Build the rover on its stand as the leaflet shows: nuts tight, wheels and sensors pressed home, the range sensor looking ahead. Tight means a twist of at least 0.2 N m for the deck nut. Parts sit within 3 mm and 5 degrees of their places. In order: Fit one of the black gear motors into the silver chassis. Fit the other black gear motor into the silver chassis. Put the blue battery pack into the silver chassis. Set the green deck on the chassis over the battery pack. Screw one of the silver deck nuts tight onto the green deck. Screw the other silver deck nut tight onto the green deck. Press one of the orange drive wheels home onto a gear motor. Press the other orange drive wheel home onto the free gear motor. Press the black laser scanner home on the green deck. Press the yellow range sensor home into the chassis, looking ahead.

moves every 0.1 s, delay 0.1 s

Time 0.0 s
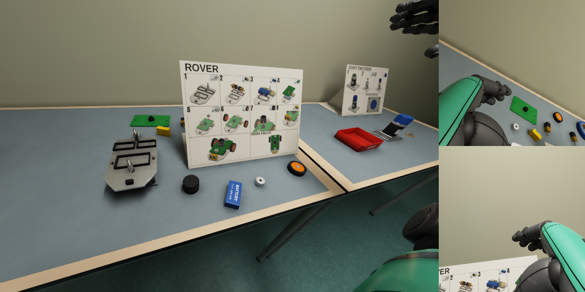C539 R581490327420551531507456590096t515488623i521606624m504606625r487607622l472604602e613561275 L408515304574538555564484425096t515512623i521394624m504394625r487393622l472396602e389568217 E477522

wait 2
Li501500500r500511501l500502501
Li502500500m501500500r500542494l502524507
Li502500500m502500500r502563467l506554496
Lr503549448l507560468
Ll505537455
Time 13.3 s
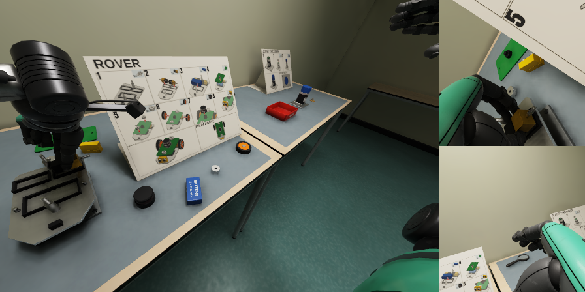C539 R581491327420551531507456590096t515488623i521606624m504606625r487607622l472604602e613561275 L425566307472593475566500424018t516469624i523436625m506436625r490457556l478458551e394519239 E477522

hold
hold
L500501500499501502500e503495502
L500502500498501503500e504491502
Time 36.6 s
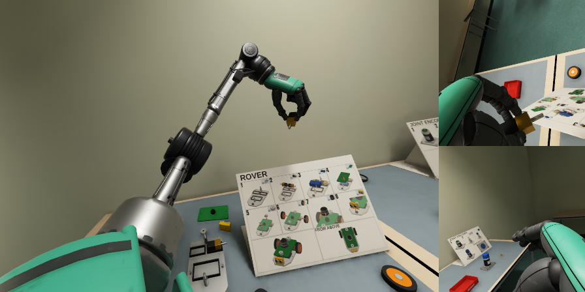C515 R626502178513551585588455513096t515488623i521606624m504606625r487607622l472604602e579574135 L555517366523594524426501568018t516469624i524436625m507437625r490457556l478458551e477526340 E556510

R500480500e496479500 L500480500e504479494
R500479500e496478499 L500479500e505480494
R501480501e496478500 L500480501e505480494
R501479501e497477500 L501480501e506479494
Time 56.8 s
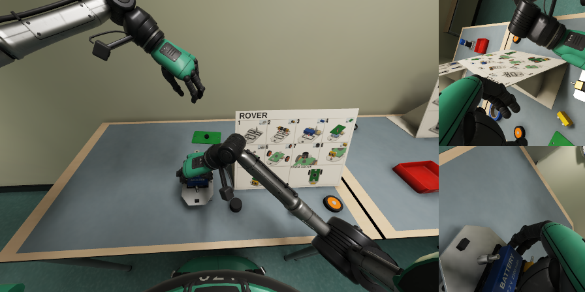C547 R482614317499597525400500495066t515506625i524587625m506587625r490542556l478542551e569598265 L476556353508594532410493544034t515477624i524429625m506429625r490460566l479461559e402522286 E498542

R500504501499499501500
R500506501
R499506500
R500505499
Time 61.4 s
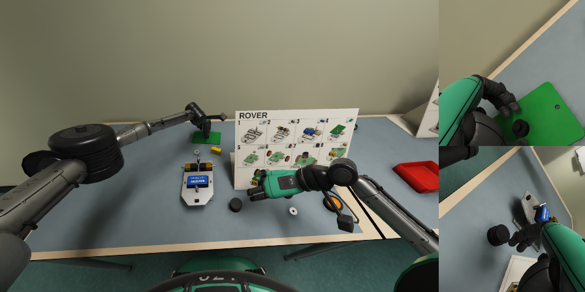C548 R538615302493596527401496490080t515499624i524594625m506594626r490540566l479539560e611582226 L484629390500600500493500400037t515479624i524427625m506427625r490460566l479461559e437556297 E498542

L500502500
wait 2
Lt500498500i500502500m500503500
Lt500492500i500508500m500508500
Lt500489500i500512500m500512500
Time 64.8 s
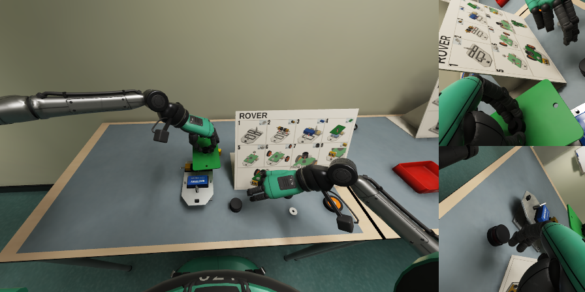C547 R538615302493596527401496490080t515499624i524594625m506594626r490540566l479539560e611582226 L488597334501600505401502490017t515470624i524439625m506437625r490457556l478458551e397530283 E498542

hold
L500499500
hold
L497501497
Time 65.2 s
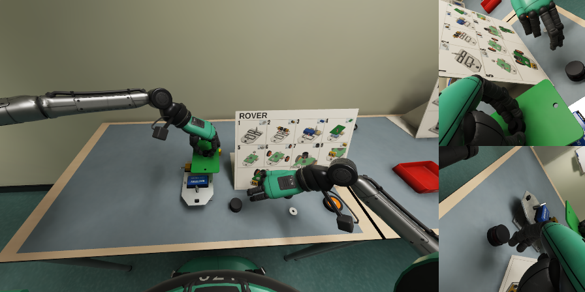C547 R538615302493596527401496490080t515499624i524594625m506594626r490540566l479539560e611582226 L488597332500600500400500495017t515470624i524439625m506437625r490457556l478458551e399531284 E498542

L491506491499499499500
L485512484
L481517480499498499500
L483520481e486505486
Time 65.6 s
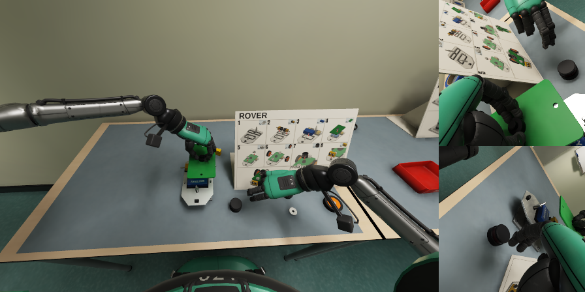C547 R538615302493596527401496490080t515499624i524594625m506594626r490540566l479539560e611582226 L484600327501600499400501494017t515470624i524439625m506437625r490457556l478458551e395532281 E498542

L490519489499499499500e493504493
L496514496499500500500
L499507500
hold
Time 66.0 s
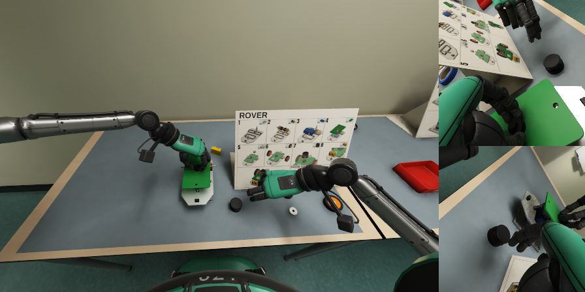C548 R538615302493596527401496490080t515499624i524594625m506594626r490540566l479539560e611582226 L480607323501600498400501493017t515470624i524439625m506437625r490457556l478458551e391534278 E498542

L500500500
hold
hold
L501502500
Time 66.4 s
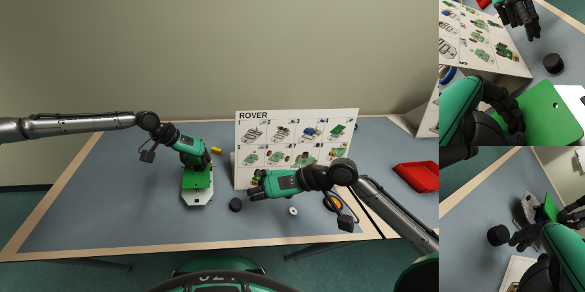C547 R538615302493596527401496490080t515499624i524594625m506594626r490540566l479539560e611582226 L480607323501600498400501493017t515470624i524439625m506437625r490457556l478458551e391534278 E498542

L501505500
L500506500
L500504500
hold
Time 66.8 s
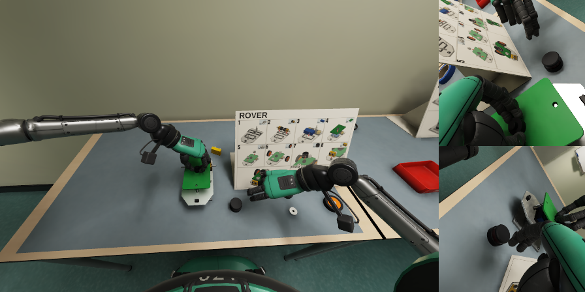C548 R538615302493596527401496490080t515499624i524594625m506594626r490540566l479539560e611582226 L480609323501600498400501493017t515470624i524439625m506437625r490457556l478458551e392535278 E498542

hold
hold
L500505499
L500510499
L500509500
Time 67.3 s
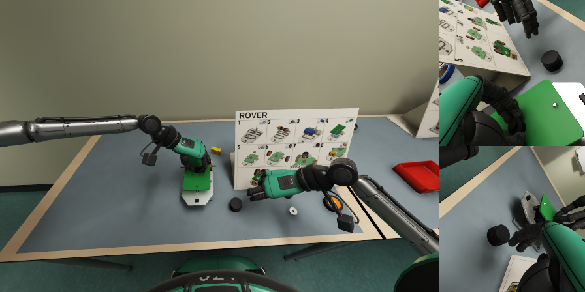C547 R538615302493596527401496490080t515499624i524594625m506594626r490540566l479539560e611582226 L480611323501600498400501493017t515470624i524439625m506437625r490457556l478458551e392535278 E498542

L500503500
hold
hold
L500501500501500500500t500495499i499502500m500503499
Lt500499500i500500501m500501500
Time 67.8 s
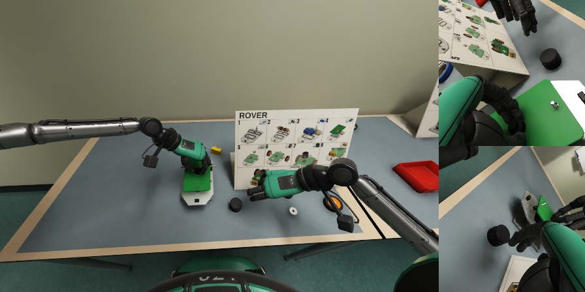C547 R538615302493596527401496490080t515499624i524594625m506594626r490540566l479539560e611582226 L480612323501600498400501493017t515470624i524439625m506438625r490457556l478458551e392536279 E498542

L500501500500500500500t500501500i500499500m500499500
L500499500498500500500t500502500i500498500m500498500
L500493500t500502500i500497500m500497500
L500485501500500500500t500502500i500497500m500497500
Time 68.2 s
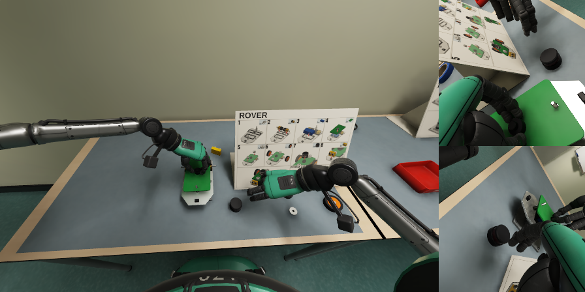C547 R538615302493596527401496490080t515499624i524594625m506594626r490540566l479539560e611582226 L480612323501600498400501493020t515472624i524438626m506436626r490457556l478458551e392536279 E498542

L499476503503496499500t500508500i500490500m500491500r500502504l500501503
L498472506504492499500t500509500i500489500m500490500r500501503e493484492
L497473512507484498500t500506500r500502507l501502506
L496478517509477497500r500501505l500501503
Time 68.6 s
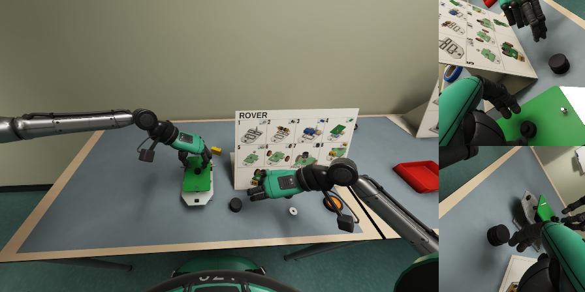C547 R538615302493596527401496490080t515499624i524594625m506594626r490540566l479539560e611582226 L480604325502600501401502488036t515479624i524429626m506427626r490458559l478459553e390532276 E498542

L496485520508473495500r500500504l500500503
L496490523507471495500r500500502l500500502
L496496524505470495500r500500502
L496501525503470494500
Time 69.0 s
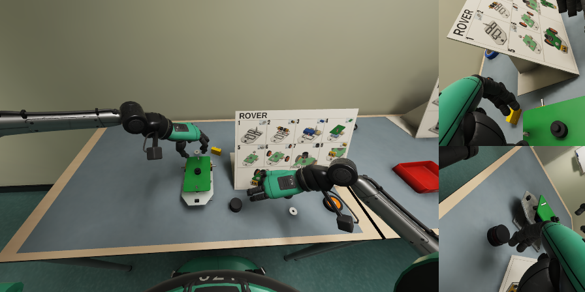C547 R538615302493596527401496490080t515499624i524594625m506594626r490540566l479539560e611582226 L479597334505599513412510454042t515482624i524425626m506424626r490459564l478460557e387527272 E498542

L496506526501469494500r500501501l501500501
L495510526500468495500
L495514527499468495500r500500501
L495517527498469496500l500501501
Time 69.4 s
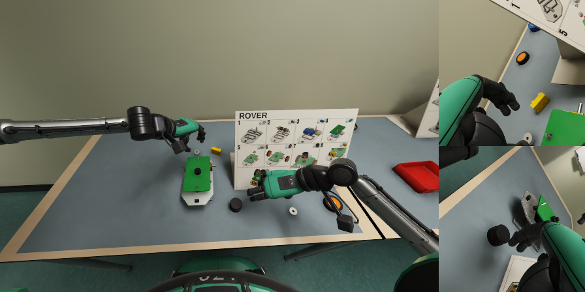C547 R538615302493596527401496490080t515499624i524594625m506594626r490540566l479539560e611582226 L477599344505598517440517422042t515482624i524425626m506424626r490460566l479460559e389532275 E498542

L496522527495469497500e521515521
L496526526492469498500e527513524
L496530525490471500500e531513525
L497532523490474501500e532514523
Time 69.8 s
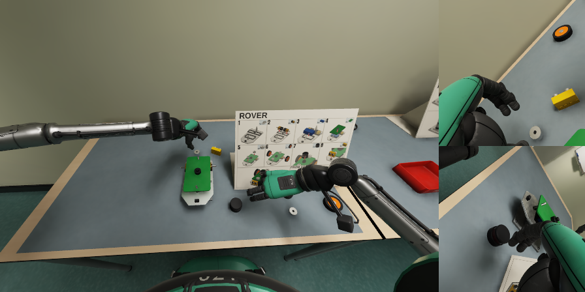C547 R538615302493596527401496490080t515499624i524594625m506594626r490540566l479539560e611582226 L475607355504599513480513403042t515482624i524425626m506424626r490460566l479461560e397539283 E498542

L498527517491480502500
L498519512494486501500
L499510506497492501500
hold
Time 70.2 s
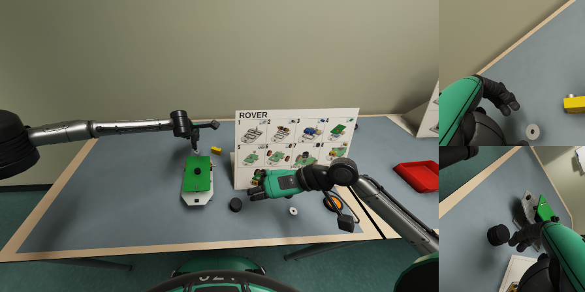C548 R538615302493596527401496490080t515499624i524594625m506594626r490540566l479539560e611582226 L474618362501600501509501400042t515482624i524425626m506424626r490460566l479461560e408543290 E498542

hold
hold
L500510499i500501499m500501499
L501519499t500495499i499503499m500503499r500500499l500500499
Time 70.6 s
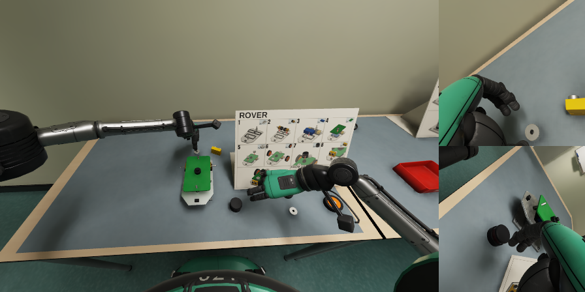C548 R538615302493596527401496490080t515499624i524594625m506594626r490540566l479539560e611582226 L474619363500600500512500401042t515482624i524425626m506424626r490460566l479461560e409544291 E498542

L501526499t500499500i500501500m500502500r500501500l501500500
L501525500t500497500i500502500m500501500r500500499
L500522500t500501500i500499500r500500501
L500515500500500500500t500501500i500499500r500499500e505505501
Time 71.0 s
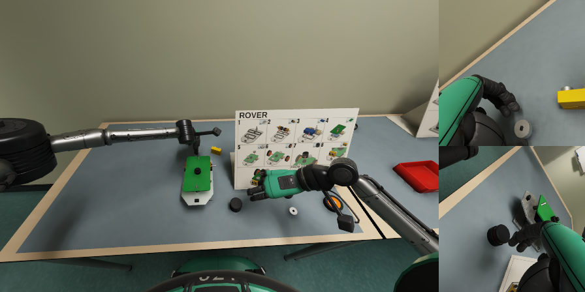C548 R538615302493596527401496490080t515499624i524594625m506594626r490540566l479539560e611582226 L474628362500600500512500401037t515479624i524427625m506427625r490460566l479461559e411549291 E498542

L500508499
L499502500
hold
hold
